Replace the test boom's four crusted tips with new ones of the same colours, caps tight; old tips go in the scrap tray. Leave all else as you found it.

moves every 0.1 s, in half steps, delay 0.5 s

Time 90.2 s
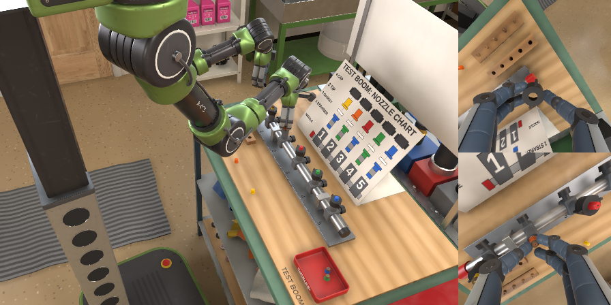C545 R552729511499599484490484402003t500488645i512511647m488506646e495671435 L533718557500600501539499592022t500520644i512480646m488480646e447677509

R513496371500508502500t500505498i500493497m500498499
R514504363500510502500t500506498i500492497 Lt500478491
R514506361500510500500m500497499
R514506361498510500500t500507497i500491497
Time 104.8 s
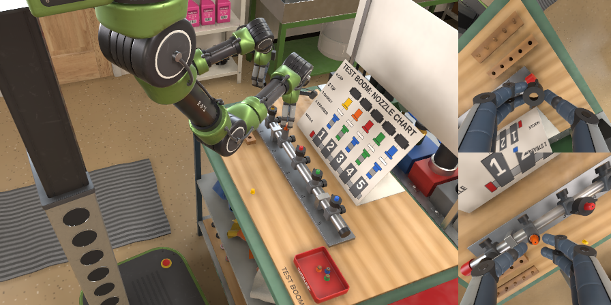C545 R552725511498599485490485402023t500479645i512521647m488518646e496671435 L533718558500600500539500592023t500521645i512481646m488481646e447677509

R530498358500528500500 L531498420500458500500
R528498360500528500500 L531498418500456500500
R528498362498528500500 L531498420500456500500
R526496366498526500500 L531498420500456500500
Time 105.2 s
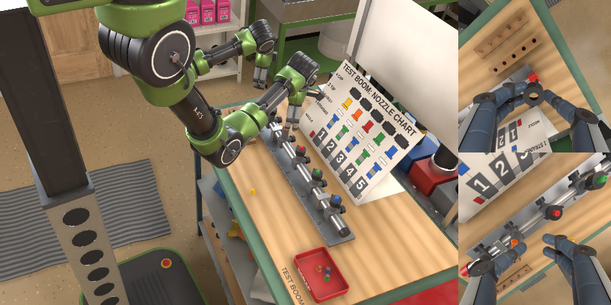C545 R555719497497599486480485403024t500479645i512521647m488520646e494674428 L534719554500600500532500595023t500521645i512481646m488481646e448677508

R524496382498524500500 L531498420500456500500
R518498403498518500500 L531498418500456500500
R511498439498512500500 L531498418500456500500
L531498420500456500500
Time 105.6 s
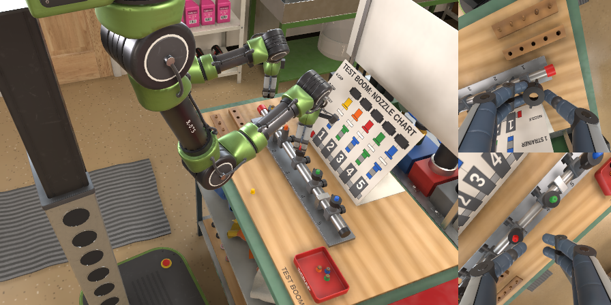C545 R560718473494599487464486408025t500479645i512521647m488520646e489679416 L540718541500600500509500600023t500521645i512481646m488481646e453675505

R501498492 L529500422500456500500
L526502428498456500500
L521512440498456500500
L514524457498458500500
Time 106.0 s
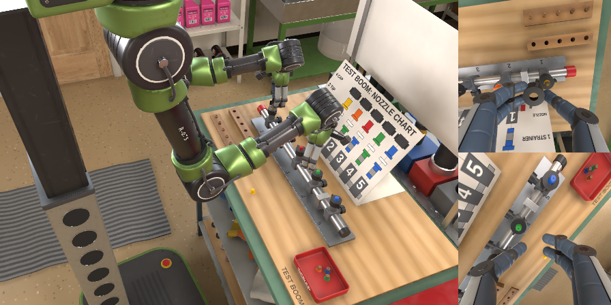C545 R565718454492599487453485413025t500479645i512521647m488520646e486681409 L545718527500600501483500598023t500521645i512481646m488481646e461671501

R496498500 L506534476500462502500
L501540490500470500500
L498536498500480500500
L496532502498488500500
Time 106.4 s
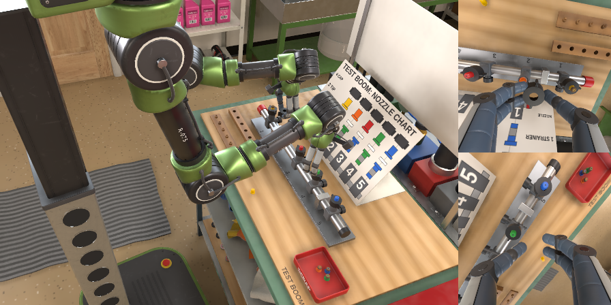C545 R565718452492599487451485414025t500479645i512521647m488520646e485682407 L551719514500600501458500591023t500521645i512481646m488481646e470665497

L496518502498494500500
hold
hold
hold
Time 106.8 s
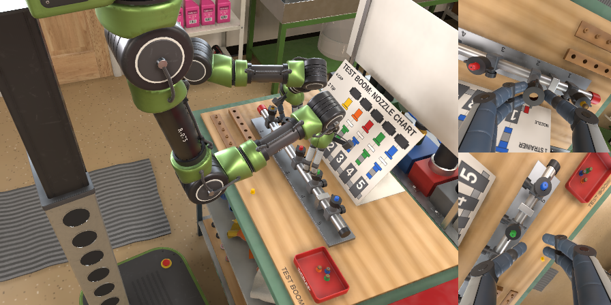C545 R565718452492599487451485414025t500479645i512521647m488520646e485682407 L553725510500600501440499580023t500521645i512481646m488481646e477660495

L498498500
hold
hold
hold
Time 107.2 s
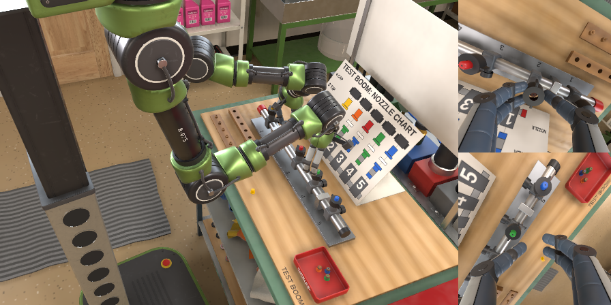C545 R565718452492599487451485414025t500479645i512521647m488520646e485682407 L553728510500600500437500577023t500521645i512481646m488481646e478658496

hold
R496498502
hold
hold
R498498502
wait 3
L498500500
L498502500
L498506500
L496510502
L496512502
L496514502t500482493m500514495
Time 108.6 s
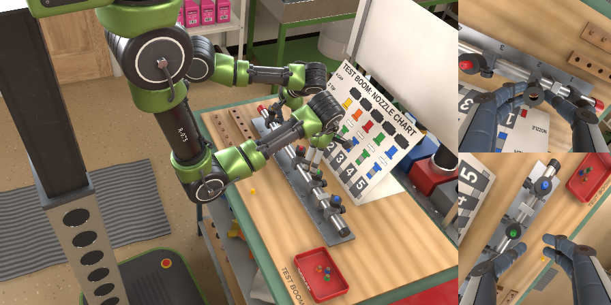C545 R565718452492599487451485414025t500479645i512521647m488520646e485682407 L553728510500600500437500577023t500521645i512481646m488481646e478658496

L498514500t500481493
L498512500
hold
L498504500500500498500
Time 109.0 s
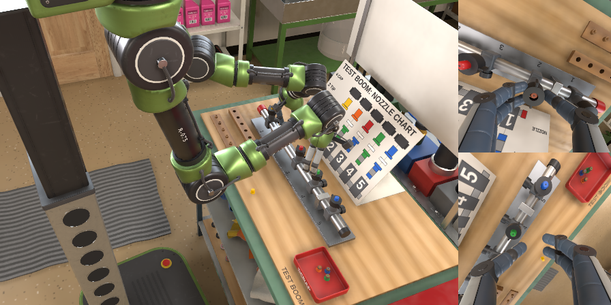C545 R565718452492599487451485414025t500479645i512521647m488520646e485682407 L553730510500600500437500577023t500521645i512481646m488481646e479658496

Lt500479492i500516495m500516494
Lt500477490i500518494m500518493
Lt500475489i500519493m500519492
hold
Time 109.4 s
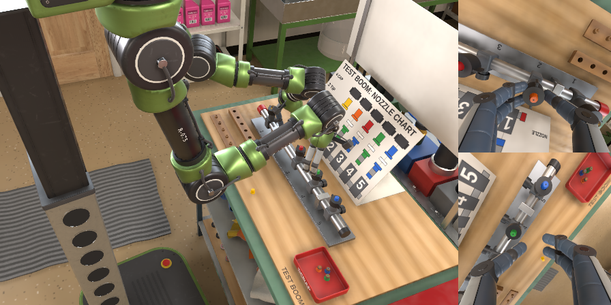C545 R565718452492599487451485414025t500479645i512521647m488520646e485682407 L553732510499600500437500577023t500521645i512481646m488481646e479657496

L498500500
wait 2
L498500500500518500500
L498500500500538500500
L498502500500570500500
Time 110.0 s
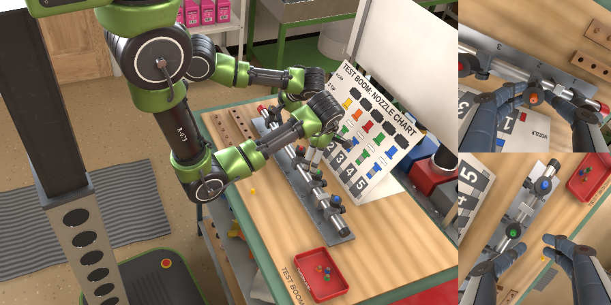C545 R565718452492599487451485414025t500479645i512521647m488520646e485682408 L553732510500600500437500577022t500520645i512481646m488481645e479657496

L498502500500596498500
L500502500500618498500
L500502500500630498500
L500502500502634500500
L500502500502632498500
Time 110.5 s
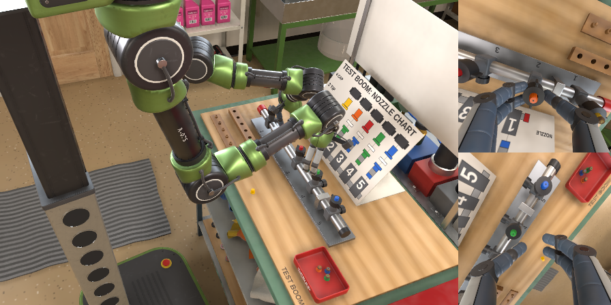C545 R565718452492599487451485414025t500479645i512521647m488520646e485682408 L553732510500600500447500585022t500520645i512481646m488481645e478659495

L500502500502618498500
L498502500500600498500
L498502500500578498500
L498500500500558498500
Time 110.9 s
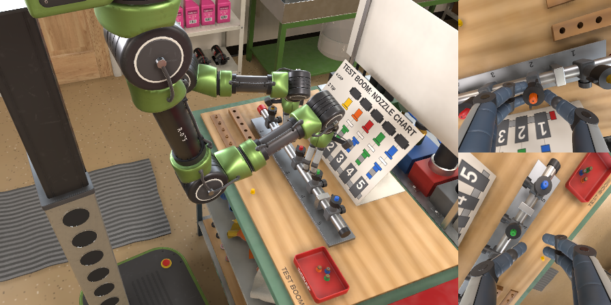C545 R565718452492599487451485414025t500479645i512521647m488520646e485682408 L553733510500600499510501599022t500520645i512481646m488481645e467668494

L498500500500542498500
L498500500500532498500
L498500500500528498500t500478491i500518493m500517493
L498500500500524498500t500477490i500519493m500518493
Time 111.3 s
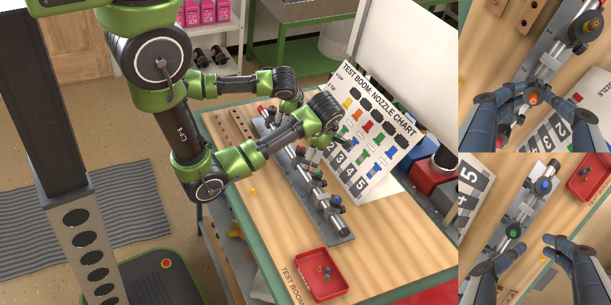C545 R565718452492599487451485414025t500479645i512521647m488520646e485682408 L553733510499600500569501572022t500520645i512481646m488481645e455674496

L498500500500520500500t500476489i500520492
L498500500500514500500
L498500500500510500500
L498500500500508500500
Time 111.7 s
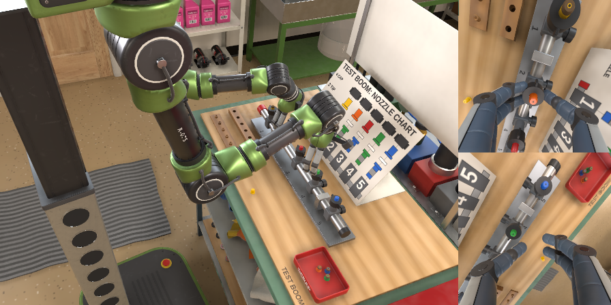C545 R565718452492599487451485414025t500479645i512521647m488520646e485682408 L553733510500600500585500553022t500520645i512481646m488481645e452676497

L498498500500498500500
hold
hold
hold
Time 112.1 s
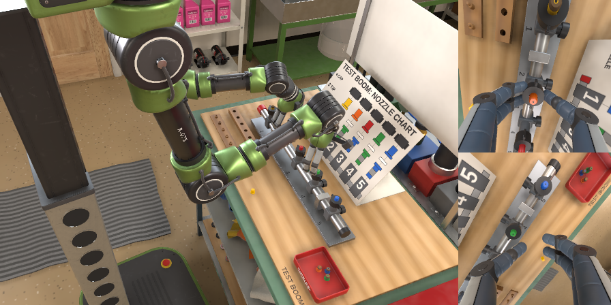C545 R565718452492599487451485414025t500479645i512521647m488520646e485682408 L553733510500600500590500543022t500520645i512480646m488481645e451676497

L498498500500502500500
Lt500483493i500515495m500514495
Lt500495499i500504499m500504499
L498496500t500501500i500499500m500499500
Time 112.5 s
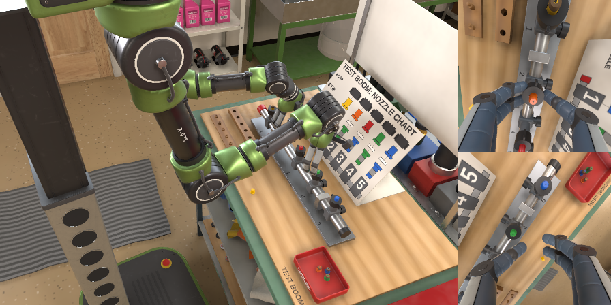C545 R565718452492599487451485414025t500479645i512521647m488520646e485682408 L553733510500600500590500544022t500520645i512480646m488481645e451676497

Lt500502500i500498500m500498500
Lt500503500i500497500m500497500
Lt500504500i500496500m500496500
L496494500t500510500i500489500m500489500
L496478500i500491500
R496498504 L496458504i500494500m500494500
R490498519500496500500 L493438513500498498500
R482498541500490500500 L487432531500494498500
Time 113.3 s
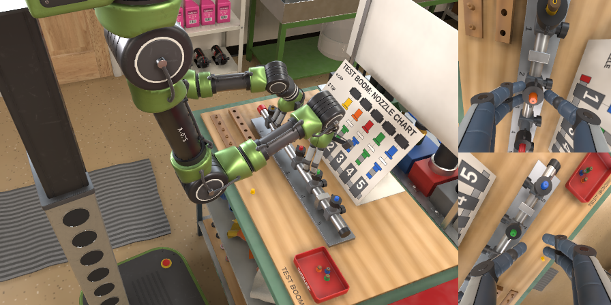C545 R565718452492599487451485414025t500479645i512521647m488520646e485682408 L553733510500600500590500543029t500524645i512477646m488477646e451676497

R472498570500482500500 L475450560500488500500
R464498593500476500500 L464474589500484500500
R461498603500474500500 L458496609500480502500m500500501
R461500599500474500500 L458506609500480500500
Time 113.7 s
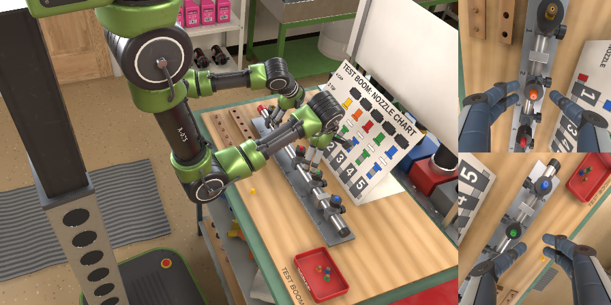C545 R565718452492599487451485414025t500479645i512521647m488520646e485682408 L553729510500600500590500543047t500533645i512468647m488468646e451676497

R469498580500480500500 L466516589500484500500
R475498556502486500500 L475520560500490500500
R485498529502492500500 L485516531500494500500
hold
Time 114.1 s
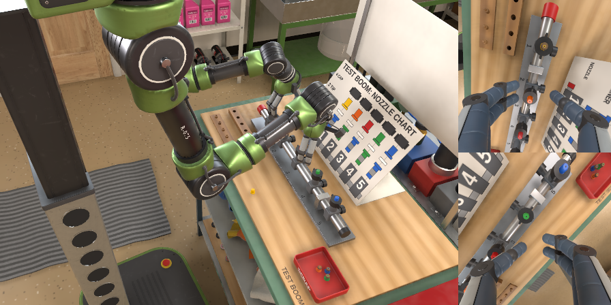C545 R561718464493599486461484409025t500479645i512521647m488520646e486681410 L549721521501600500587499549048t500533645i512468647m488468646e449677500

hold
R498498500
hold
Li500501500m500501500
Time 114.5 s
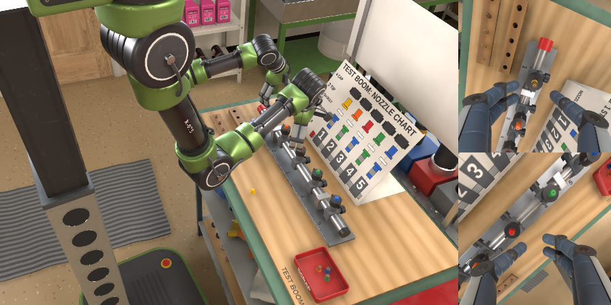C545 R556718477495599485471484406025t500479645i512521647m488520646e488680416 L544724535500600499582500557048t500533645i512468647m488468647e446678503

L500510500t500496500i500505500m500505500
L500526500
L500538498t500496500i500505500m500506500
L498538498t500496500i500505500m500506500
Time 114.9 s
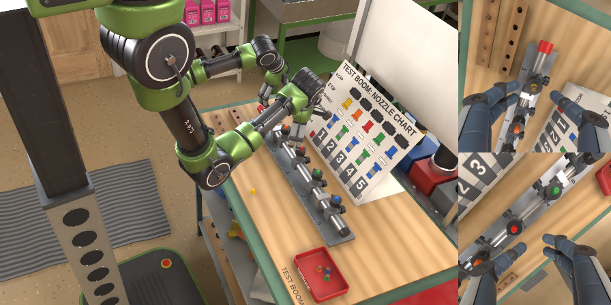C545 R555718478495599485472484405025t500479645i512521647m488520646e488680416 L544724536500600500582500557048t500533645i512468647m488468647e446678504

L498530498t500496500i500505500m500506500
L498522500t500496500i500505500m500506500
L498512500t500496500i500505500m500506500
Lt500496500i500505500m500501500
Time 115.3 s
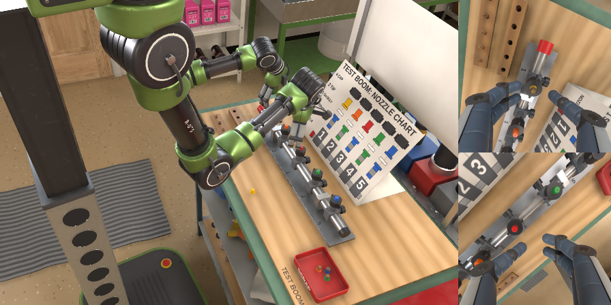C545 R555718478495599485472485405025t500479645i512521647m488520646e488680416 L544727536500600500582500557041t500530645i512472647m488472647e446678504

L498502500502500500500t500496500i500499500
Lt500496501i500499500
Lt500499500i500502499m500503499
Lt500491497i500511497m500511497
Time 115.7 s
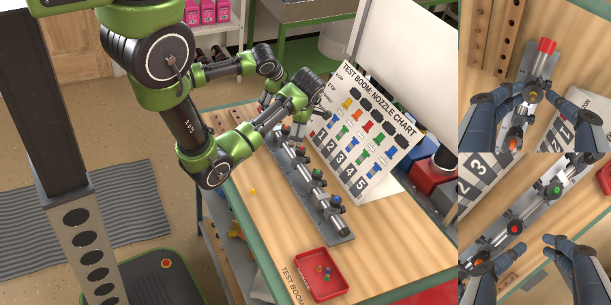C545 R555718478495599485472485405025t500479645i512521647m488520646e488680416 L544732536500600500582500557030t500525645i512477647m488478647e446678504

Lt500482492i500519494m500519494
Lt500476488i500522492m500522491
hold
Lt500476489i500521492m500522492
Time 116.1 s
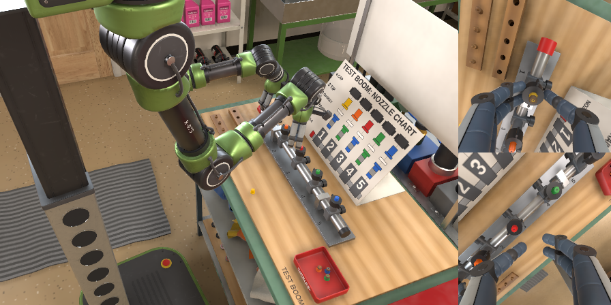C545 R555718478495599485472485405025t500479645i512521647m488520646e488680416 L544733536500600500582500557027t500521646i512477647m488478647e446678504

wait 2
L498498500500482500500
L498498500500462500500
L498496500500430500500
L498496500500404500500
L496496500502380500500
L496496500502368500500
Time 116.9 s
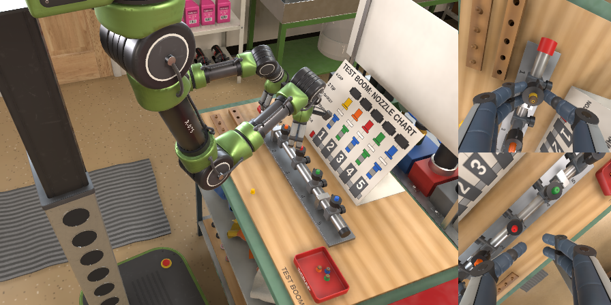C545 R555718478495599485472485405025t500479645i512521647m488520646e488680416 L544733536500600500582500557022t500520644i512480646m488480646e446678504

L496496500502362500500
L498496500502360500500
L498496498502366500500
L498496498502376502500
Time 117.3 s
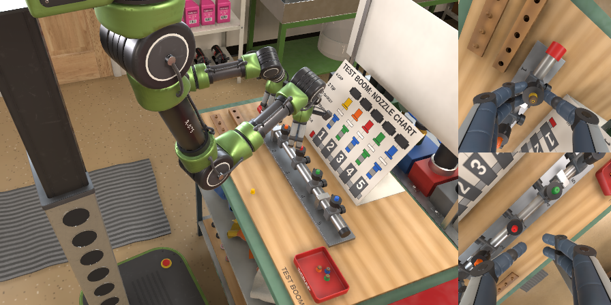C545 R555718478495599485472484405025t500479645i512521647m488520646e488680416 L544733536499600499559501581022t500520644i512480646m488481647e449677503

L498494500502400502500
L498492500500426502500
L498490500500456500500
L498490500
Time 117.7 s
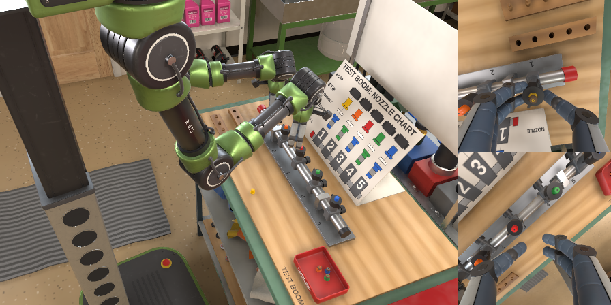C545 R555718478495599485472485405025t500479645i512521647m488520646e488680416 L543733536500600499485501599022t500520644i512480646m488481647e461671504

hold
hold
hold
hold
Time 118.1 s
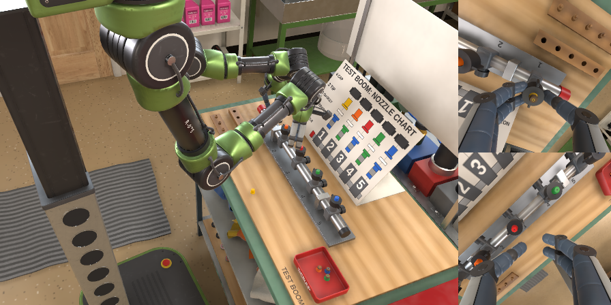C545 R555718478495599485472485405025t500479645i512521647m488520646e488680416 L543732536500600500430500571022t500520644i512480646m488481647e472663507

hold
L498476498500514500500
L498452500500528500500
L495432508500540500500
